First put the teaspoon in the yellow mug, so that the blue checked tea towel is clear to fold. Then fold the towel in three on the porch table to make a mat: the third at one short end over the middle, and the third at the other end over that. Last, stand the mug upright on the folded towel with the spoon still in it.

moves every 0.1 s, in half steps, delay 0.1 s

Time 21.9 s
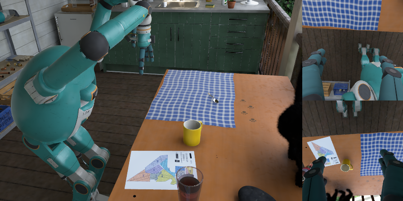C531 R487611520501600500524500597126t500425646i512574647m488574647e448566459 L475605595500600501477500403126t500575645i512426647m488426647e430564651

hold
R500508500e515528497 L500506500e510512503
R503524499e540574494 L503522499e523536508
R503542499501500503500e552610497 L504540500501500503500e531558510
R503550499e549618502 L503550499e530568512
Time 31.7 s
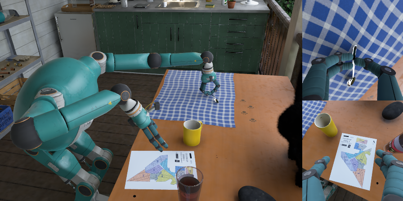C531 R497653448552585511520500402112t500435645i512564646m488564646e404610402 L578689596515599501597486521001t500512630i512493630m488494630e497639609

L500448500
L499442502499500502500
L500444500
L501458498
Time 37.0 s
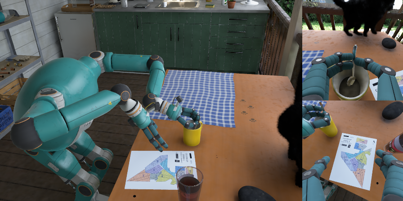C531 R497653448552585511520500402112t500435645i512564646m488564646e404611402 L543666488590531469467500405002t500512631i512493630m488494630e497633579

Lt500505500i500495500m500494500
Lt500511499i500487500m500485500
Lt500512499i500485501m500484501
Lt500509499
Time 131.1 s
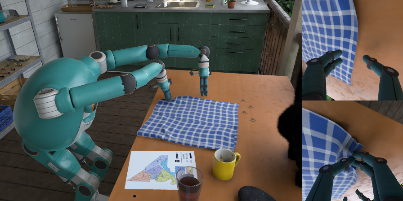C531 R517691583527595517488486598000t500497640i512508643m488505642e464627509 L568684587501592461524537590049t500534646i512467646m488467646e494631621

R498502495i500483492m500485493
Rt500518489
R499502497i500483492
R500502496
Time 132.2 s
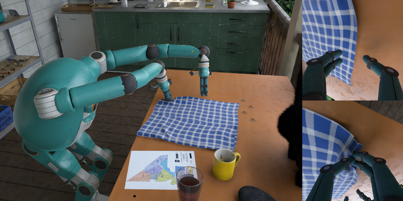C531 R517691582527595517488486598000t500498641i512507644m488505643e465626508 L568684587501592461524537590049t500534646i512467646m488467646e494631621

R502478496i500482491
R503462495t500515491i500486493m500488494
R505450491t500510495i500490496m500492497
R506442489t500505498i500494498m500496499
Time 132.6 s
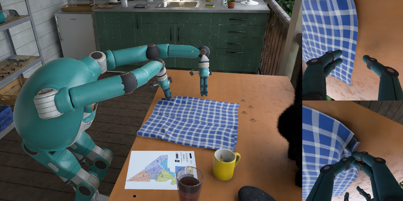C531 R517685581527595517488486598000t500497641i512507644m488504643e465623506 L568684587501592461524537590049t500534646i512467646m488467646e494631621

R507440488t500506498e496464491
R507442488i500493497e496464491
R507452488t500507497i500492497m500496499e497472494
R507468492
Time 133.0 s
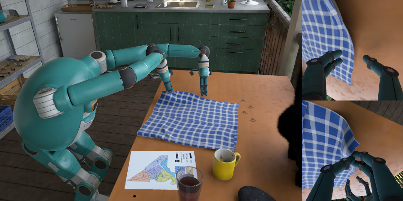C531 R518673578527595517488486598000t500497642i512507645m488503644e464616504 L568684587501592461524537590049t500534646i512467646m488467646e494631620

R505480496
R500492500t500508497i500491497m500495498
hold
Rt500508496
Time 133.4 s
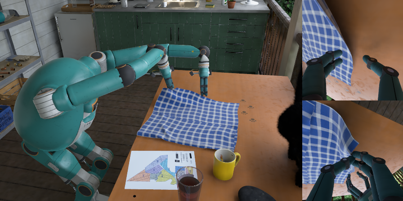C531 R519669577527595517488486598000t500497643i512508646m488503644e464614505 L568684587501592461524537590049t500534646i512467646m488467646e494631621

Rt500508496i500490496m500495498
Rt500509496
hold
Ri500489496
Rt500509495
L496502498
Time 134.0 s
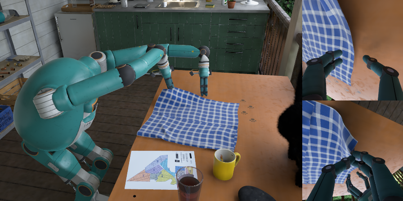C531 R519669577527595517488486598000t500498643i512508646m488502644e464614505 L568684587501592461524537590049t500534646i512467646m488467646e494631621

L491504495501500503500
L484508491502500505500
L479510488501502507500
Ri500489495 L479510484
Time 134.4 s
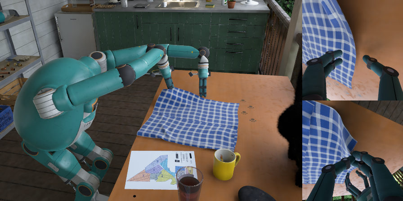C531 R519669577527595517488486598000t500498643i512508646m488502644e464615505 L565686585498593462524537590049t500534646i512467646m488467646e493631622

L479508480501500503500
Rm500494498 L480504473501500503500
L486502472
L491502470
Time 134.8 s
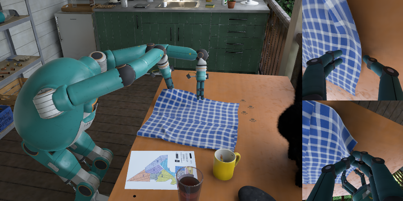C531 R519669577527595517488486598000t500497643i512508646m488502645e464615505 L561687580496593463523537590049t500534646i512467646m488467646e492631624

Rt500510495 L496500470499500497500
L503500470
L507498474497500496500e504494489
Rm500494497 L506500481
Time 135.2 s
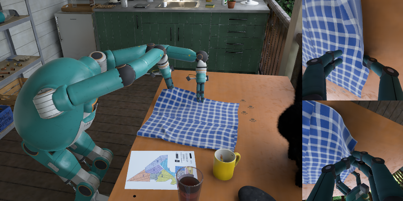C531 R519669577527595517488486598000t500498643i512507646m488502645e464614505 L561687574498592462524538590049t500534646i512467646m488467646e493630623

L504500489499498497500
hold
hold
hold
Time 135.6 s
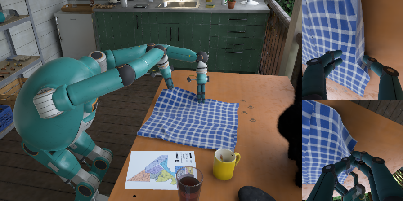C531 R519669577527595517488486598000t500498643i512507646m488501645e464614505 L562687572499592462524537590049t500534646i512467646m488467646e493630622

hold
Ri500489495 L500500500
hold
L498498499
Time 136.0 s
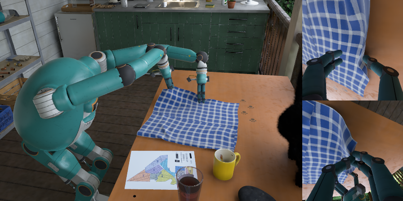C531 R519669577527595517488486598000t500498643i512507646m488501645e464614505 L562687572499592462524538590049t500534646i512467646m488467646e493630622

hold
L500500500
hold
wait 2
L505500498
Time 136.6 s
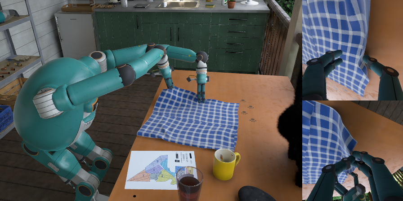C531 R519669577527595517488486598000t500498643i512507646m488501645e464614505 L562687572499592462524538590049t500534646i512467646m488467646e493630623

L515500497499500497500
L526500494499500493500
L533500493499498490500t500499500
L540500490496498486500i500501500m500501500
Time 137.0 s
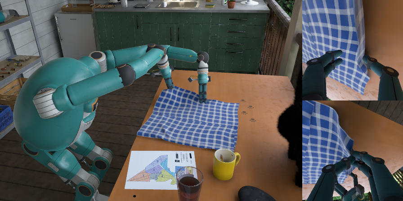C531 R519669577527595517488486598000t500498643i512507646m488502645e464614505 L566687571502592461525537589049t500534646i512467646m488467646e494631619

L544500490497496485500i500500501m500500501
L542502489495496484500t500494499i500504500m500504500
L542500489494496481500t500497500i500503500m500503500
L544500490495496479500t500492498i500507498m500507498
